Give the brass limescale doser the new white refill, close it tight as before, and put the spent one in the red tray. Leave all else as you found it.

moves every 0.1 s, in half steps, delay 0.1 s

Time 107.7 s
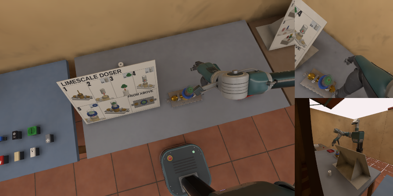C574 R554658313500600500475500597096t515488623i523606624m506606625r490540566l479539560e642594288

R498534498
R498516498
hold
hold
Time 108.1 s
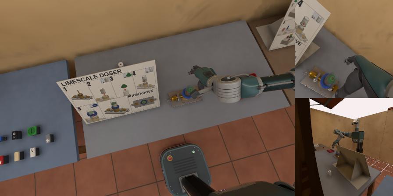C574 R554664313500600500475500597096t515488623i523606624m506606625r490540566l479539560e641597289

hold
hold
R496498497
hold
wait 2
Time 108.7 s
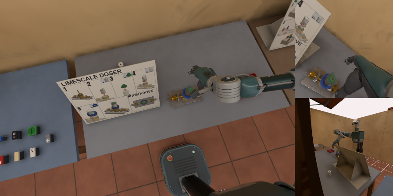C574 R553664313500600500475500597096t515488623i523606624m506606625r490540566l479539560e641597289

R499500496499504504500t500501500m500499500
R499500494501510510500t500502501i500498501m500498500
R499502492502518516500t500505501i500496501m500498500l500500499
R499504492501522518500t500502501i500498501m500498500l501500500
R499506492501524520500
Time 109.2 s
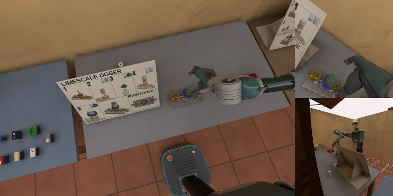C574 R553664312492600501484498599096t515492624i523602625m506604625r490540566l479539559e643599289

R499506492503526521500t500501500i500499500m500497500
R499508490503526521500t500501500
R499506492503524521500t500502500i500498500e506520501
R499506492501524522500m500498500e508514499
